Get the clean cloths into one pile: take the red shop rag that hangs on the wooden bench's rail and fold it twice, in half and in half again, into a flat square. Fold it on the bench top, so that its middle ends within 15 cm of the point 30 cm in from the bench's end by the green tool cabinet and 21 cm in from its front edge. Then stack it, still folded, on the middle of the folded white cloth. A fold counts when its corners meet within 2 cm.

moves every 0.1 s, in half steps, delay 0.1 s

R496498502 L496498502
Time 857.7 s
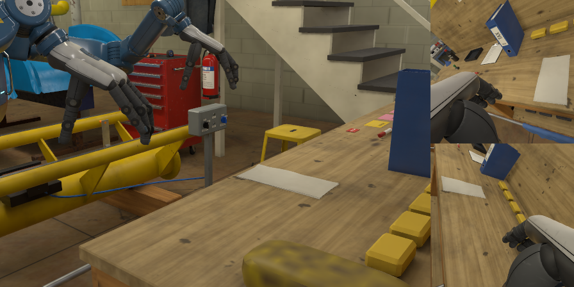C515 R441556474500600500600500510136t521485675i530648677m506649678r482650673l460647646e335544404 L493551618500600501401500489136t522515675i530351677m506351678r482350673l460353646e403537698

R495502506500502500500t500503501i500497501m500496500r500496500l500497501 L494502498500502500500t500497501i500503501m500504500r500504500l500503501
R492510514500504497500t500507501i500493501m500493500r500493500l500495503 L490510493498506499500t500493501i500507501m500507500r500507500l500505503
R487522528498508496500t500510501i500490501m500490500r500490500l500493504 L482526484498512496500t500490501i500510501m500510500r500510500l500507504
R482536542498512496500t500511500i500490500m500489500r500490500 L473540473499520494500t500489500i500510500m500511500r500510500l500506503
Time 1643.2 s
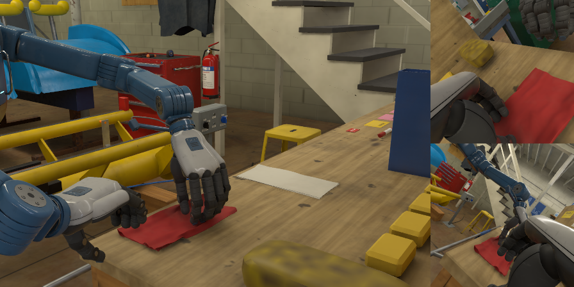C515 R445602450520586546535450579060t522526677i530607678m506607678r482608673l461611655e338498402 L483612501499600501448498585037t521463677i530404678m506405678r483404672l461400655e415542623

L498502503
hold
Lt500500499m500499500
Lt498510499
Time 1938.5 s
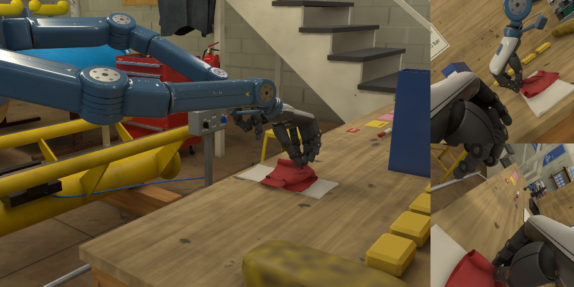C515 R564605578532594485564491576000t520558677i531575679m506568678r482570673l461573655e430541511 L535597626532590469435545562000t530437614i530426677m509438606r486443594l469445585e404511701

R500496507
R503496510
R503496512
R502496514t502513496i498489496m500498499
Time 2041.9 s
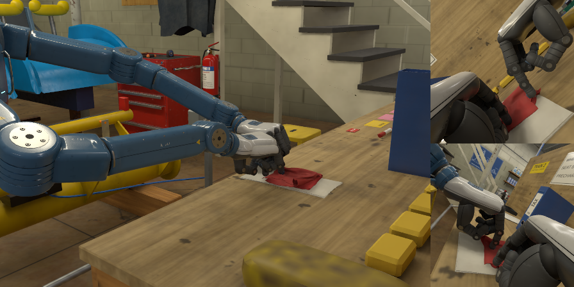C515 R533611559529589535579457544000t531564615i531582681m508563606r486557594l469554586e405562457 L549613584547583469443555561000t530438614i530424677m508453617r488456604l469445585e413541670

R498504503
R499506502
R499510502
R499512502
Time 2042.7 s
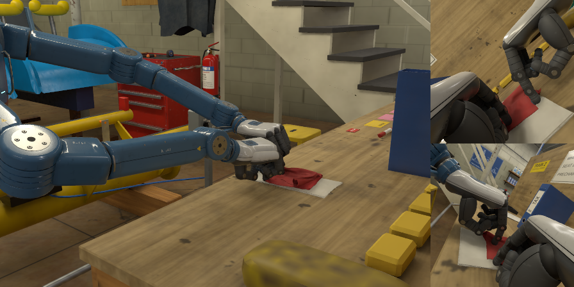C515 R534615560530589535579457544000t531564615i531583681m508563606r486557594l469554586e405564458 L549613584547583469443555561000t530438614i530425677m508453617r488456604l469445585e413541670

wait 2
L498500503
L499500504
L501500506
L501500508
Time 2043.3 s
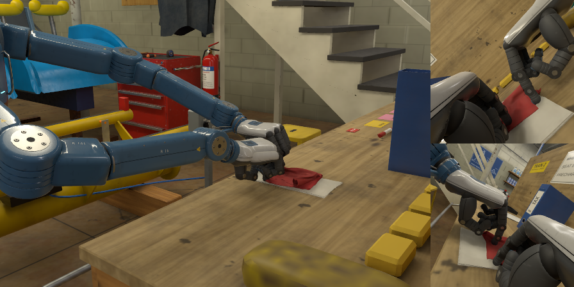C515 R534615559530589535579456544000t531564615i531583681m508563606r486557594l469554586e404564458 L549613584547583469443555561000t530438614i530424677m508453617r488456604l469445585e413541670

L503498510
L503498510
L503498507
hold
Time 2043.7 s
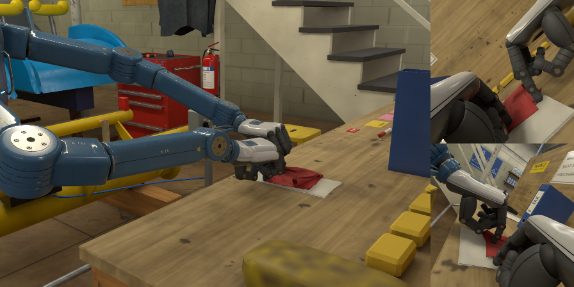C515 R534615560530589535579456544000t531564615i531583681m508563606r486557594l469554586e404564458 L550613585547583469443555561000t530438614i530425677m508453617r488456604l469445585e413540670

hold
hold
L498500506
L500500507
L501498508
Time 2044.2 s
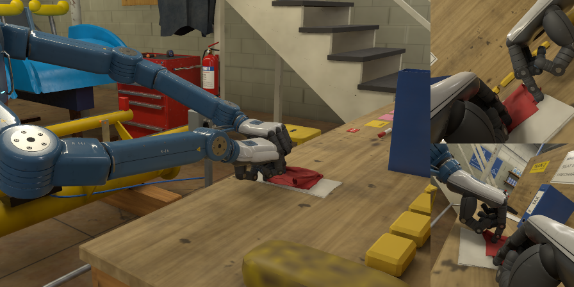C515 R534615560530589535579456544000t531564615i531583681m508563606r486557594l469554586e404564458 L550613586547583469443555561000t530438614i530425677m508453617r488456604l469445585e414540669

L501498508
L500498507
L498500506
hold
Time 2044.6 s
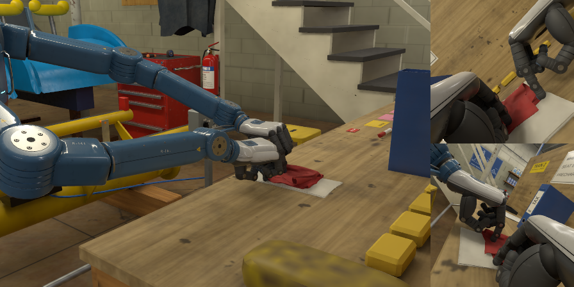C515 R534615560530589535579456544000t531564615i531583681m508563606r486557594l469554586e404564458 L551613587546583469443555561000t530438614i530425677m508453617r488456604l469445585e414540669

hold
hold
R496500502
R496496502
R495488504
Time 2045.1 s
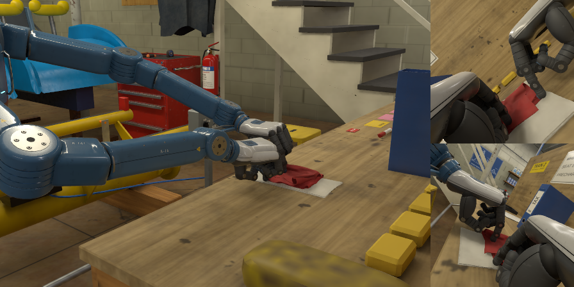C515 R534615559530589535579456544000t531564615i531583681m508563606r486557594l469554586e404564458 L551613587547583469443555561000t530438614i530425677m508453617r488456604l469445585e414540669

R493480503498500499500
R494474498501500496500 L496498502
R496474492506500492500
R497474483509502487500
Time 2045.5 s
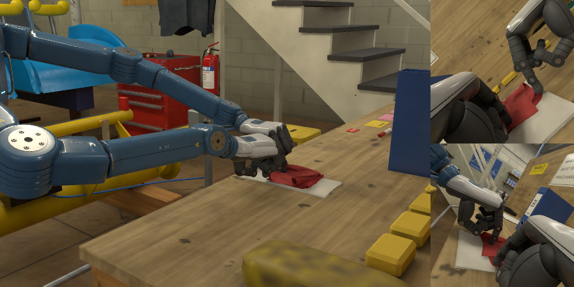C515 R533611559532588535578455544000t531564615i531583681m508563606r486557594l469554586e404564457 L551613587547583469443555561000t530438614i530425677m508453617r488456604l469445585e414540669

R496476478512504484500
R497478473511504481500
R498480476511502481500
R497484483511502485500
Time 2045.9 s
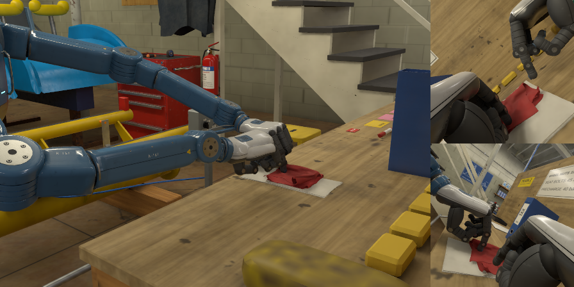C515 R534606554543580541572442538000t531564615i531583681m508563606r486557594l469554586e398568452 L551613587547583469443555561000t530438614i530425677m508453617r488456604l469445585e414540669

R497490490507502490500
R497496498
hold
hold
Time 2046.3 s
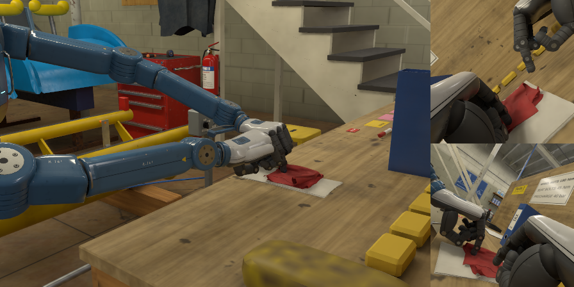C515 R535604552548576544569436535000t531564615i531583681m508563606r486557594l469554586e395571451 L551613587547583469443555561000t530438614i530425677m508453617r488456604l469445585e414540669

hold
L496496502
L496492502
R496496502 L497484500
L497478500499500502500
L497474498496500502500
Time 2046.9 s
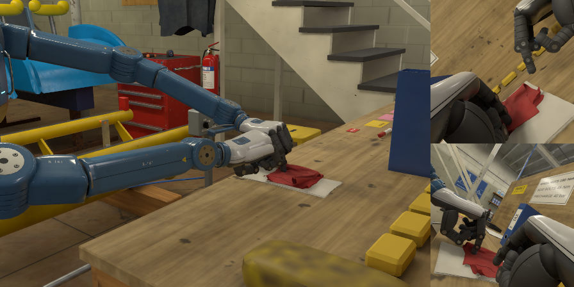C515 R535604552548576544569437535000t531564615i531583681m508563606r486557594l469554586e394571451 L551612587547583469443555561000t530438614i530426677m508453617r488456604l469445585e414539670

L495474494494500505500
L491480486490500510500
L486482478485500514500e509500470
L484486474485500514500e507504470
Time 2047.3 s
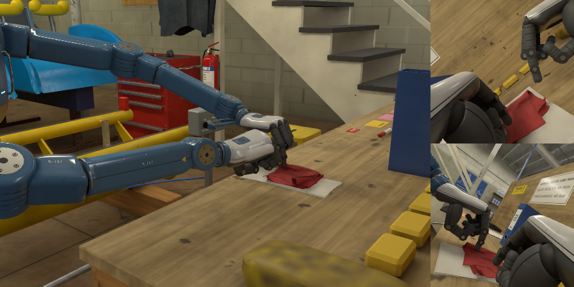C515 R535604551548576544569436535000t531564615i531583681m508563606r486557594l469554586e394571451 L551607585543583465440555558000t530438614i530426677m508453617r488456604l469445585e415535670

L484492474486500512500e505506469
L483496476491500509500e504512474
L480502476495500504500e502514480
L481506479496500502500e504514478
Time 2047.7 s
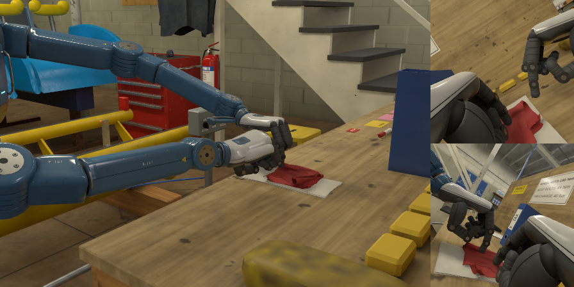C515 R535604551548576544569437535000t531564615i531583681m508563606r486557594l469554586e394571451 L548606579535583457435555553000t530438614i530426677m508453617r488456604l469445585e415535668

L482506480e504516478
L486504485e501514481
R498498503 L489502492e504512481
Le504510481
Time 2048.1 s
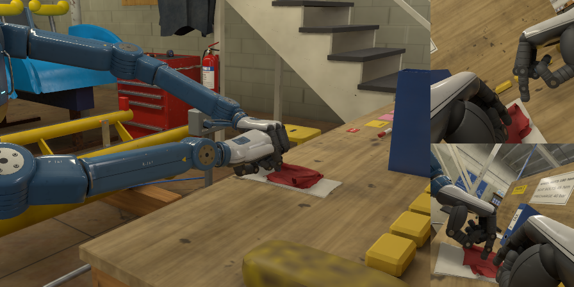C515 R535604551548576544569437535000t531564615i531583681m508563606r486557594l469554586e394571451 L545608574535583456434555552000t530438614i530426677m508453617r488456604l469445585e415536668

hold
L496498502
hold
hold
R493500510496496499500
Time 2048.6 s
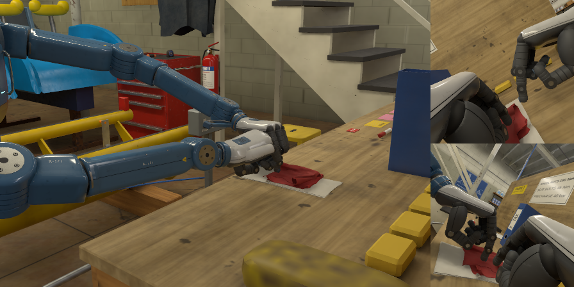C515 R535604551548576544569436535000t531564615i531583681m508563606r486557594l469554586e395571451 L544608574535583456435555552000t530438614i530426677m508453617r488456604l469445585e415537668

R493504517491492499500 L497498500
R491506526487486498500
R488512531482482497500 L497500500
R491516526484486498500 L497502500
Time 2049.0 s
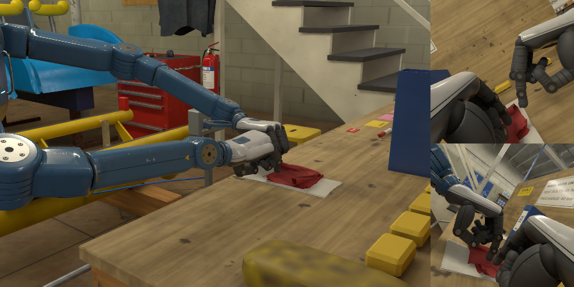C515 R534606555546578542566438543000t531564615i531583681m508563606r486557594l469554586e399564450 L544608573535583456435555552000t530438614i530426677m508453617r488456604l469445585e415537668

R492522524488490499500 L494504498
R496522519493494500500 L494504498
R497518515 L494506498
R495516511 L493506500
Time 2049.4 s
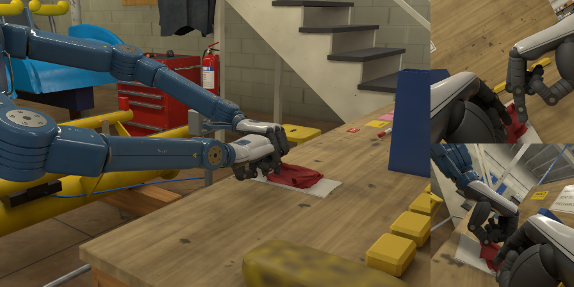C515 R534611558544581539561441553000t531564615i531583681m508563606r486557594l469554586e405552451 L544609573534583456435555552000t530438614i530426677m508453617r488456604l469445585e415538667

R497514508 L494504501
R496512505 L496502502
R495510504 L494502501
R495508504500500500500 L494500501
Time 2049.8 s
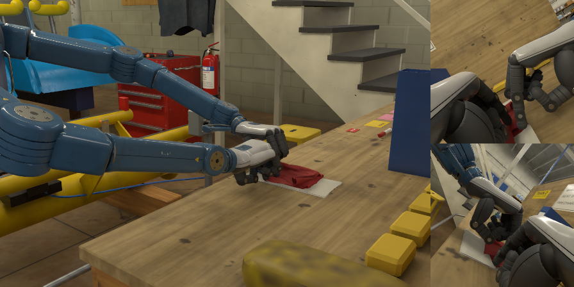C515 R534615559544581539561441553000t531564615i531583681m508563606r486557594l469554586e407551453 L544611572535583456435555552000t530438614i530426677m508453617r488456604l469445585e414539667

R495508504
L497500500
R494506505
hold
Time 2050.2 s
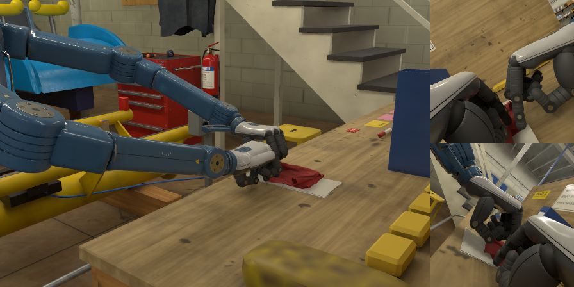C515 R535615559544580539560441553000t531564615i531584681m508563606r486557594l469554586e408550453 L543611572535583456435555552000t530438614i530426677m508453617r488456604l469445585e414540666

hold
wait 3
L496500502
L496502502
L496504502
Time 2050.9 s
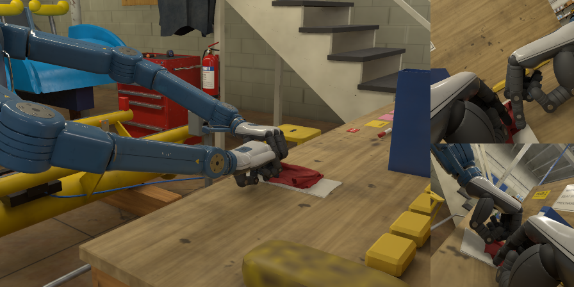C515 R535615559544580539560441553000t531564615i531584681m508563606r486557594l469554586e408550453 L543612572535583456435555552000t530438614i530426677m508453617r488456604l469445585e414540666

L496506502
L496506502
L496504502
hold
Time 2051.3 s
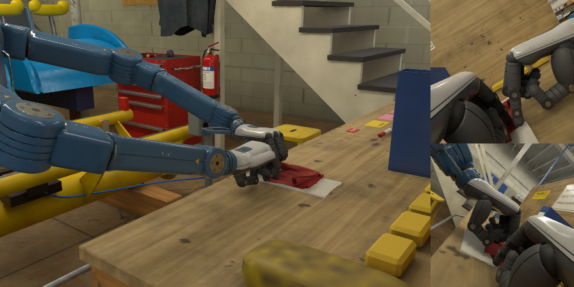C515 R535615559544580539560441553000t531564615i531584681m508563606r486557594l469554586e408550453 L543613572535583456435555552000t530438614i530426677m508453617r488456604l469445585e414541666

hold
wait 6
L499500502
hold
L499500504
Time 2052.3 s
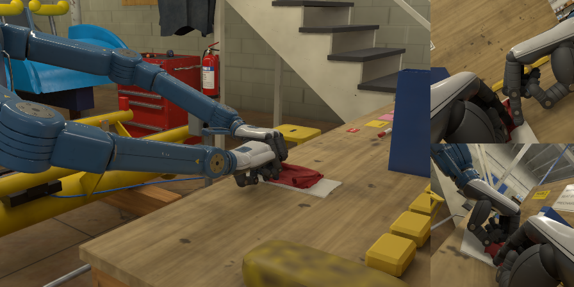C515 R535615559544580539560441553000t531564615i531584681m508563606r486557594l469554586e408550453 L543614572535583456435555552000t530438614i530425677m508453617r488456604l469445585e414542666

L501500508
L503500510
L504500508
L504500508
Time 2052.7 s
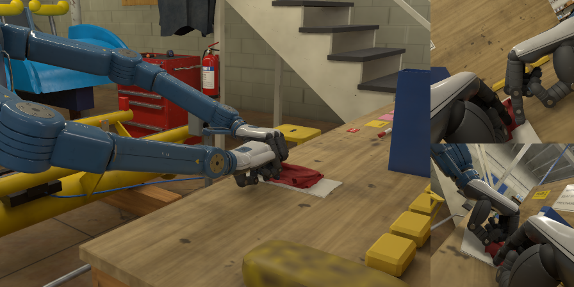C515 R535615559544580539560441553000t531564615i531584681m508563606r486557594l469554586e408550453 L544614573534583456435555552000t530438614i530425677m508453617r488456604l469445585e414542666

L503500510
hold
L501502506
hold
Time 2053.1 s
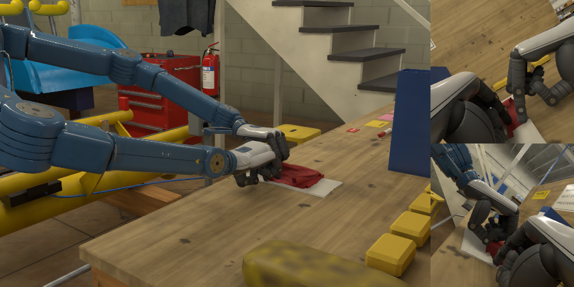C515 R535615559544580539560441553000t531564615i531584681m508563606r486557594l469554586e408550453 L545614574534583455435555552000t530438614i530425677m508453617r488456604l469445585e414542665

L498500503
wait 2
R494502505
R492498504
R490492503
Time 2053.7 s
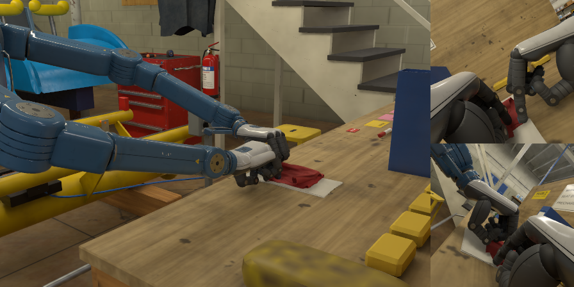C515 R535615559544581539560441553000t531564615i531585681m508563606r486557594l469554586e408550453 L545614574534583456435555552000t530438614i530425677m508453617r488456604l469445585e414542665

R489484502
R487476498503502500500
R487470493507506500500
R487472488513510499500
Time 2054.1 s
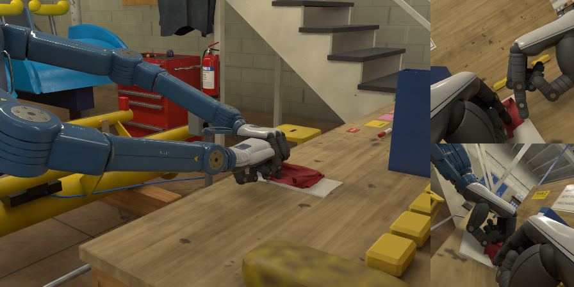C515 R534612558544581539561441553000t531564615i531583681m508563606r486557594l469554586e406552451 L545614574535583456435555552000t530438614i530425677m508453617r488456604l469445585e414541665

R488472482516512499500
R490474476516514499500
R491476479516514499500
R492484484513510499500 L498500503
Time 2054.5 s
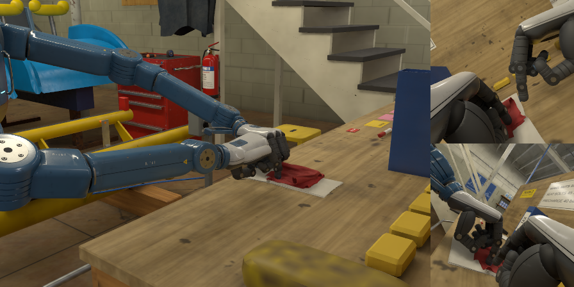C515 R532607554547577543565436541000t531564615i531583681m508563606r486557594l469554586e395568450 L545614574535583456435555552000t530438614i530425677m508453617r488456604l469445585e414541665

R496488492508506499500
R498492496504504498500
hold
hold
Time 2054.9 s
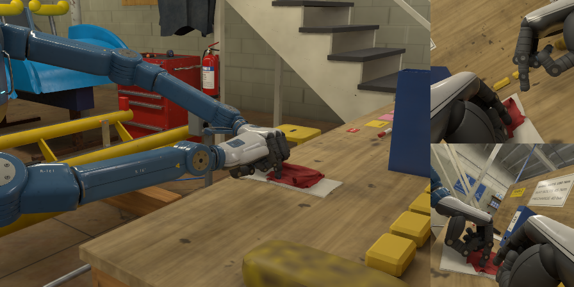C515 R532604551550574546567434533000t531564615i531583681m508563606r486557594l469554586e390576450 L545614574535583456435555552000t530438614i530425677m508453617r488456604l469445585e414542665

L496500502
hold
hold
R497500508497500500500
R496502516495500504500
